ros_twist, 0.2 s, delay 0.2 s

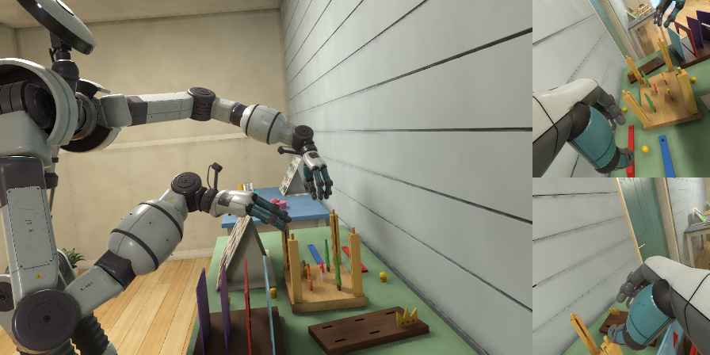R 614 -161 1020, 80 18 -57, 34 -92 19, 42, tips 22 27 153, 30 89 155, 6 89 155. L 795 296 1004, 4 -13 -99, -30 94 -14, 44, tips 21 -25 153, 29 -90 154, 6 -90 154. Base. Camera 555 -1224 1252, 4 99 -11, 100 -5 -9

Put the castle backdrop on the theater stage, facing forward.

right_twist: {linear: {x: -0.012, y: -0.054, z: 0.012}, angular: {x: -0.32, y: 0.33, z: 0.45}}
right_gripper: {position: 0.042}
right_thumb: {thumb_x: 0.000, thumb_y: 0.000, thumb_z: 0.000}
right_index: {index_x: 0.000, index_y: 0.000, index_z: 0.000}
right_middle: {middle_x: 0.000, middle_y: 0.000, middle_z: 0.000}
left_twist: {linear: {x: 0.000, y: 0.000, z: 0.000}, angular: {x: 0.00, y: 0.00, z: 0.00}}
left_gripper: {position: 0.044}
left_thumb: {thumb_x: 0.000, thumb_y: 0.000, thumb_z: 0.000}
left_index: {index_x: 0.000, index_y: 0.000, index_z: 0.000}
left_middle: {middle_x: 0.000, middle_y: 0.000, middle_z: 0.000}
cmd_vel: {linear: {x: 0.000, y: 0.000}, angular: {z: 0.00}}
